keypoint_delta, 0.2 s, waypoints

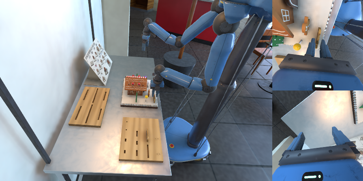R 128 633 1387, 0 100 0, -33 0 -94, 94. L 198 785 885, 0 100 -1, 100 0 -1, 20. Base. Camera 872, 4 65 76, 100 -7 0

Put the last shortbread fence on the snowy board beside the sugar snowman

R500500500 L498480489501501501501501501 B500500500
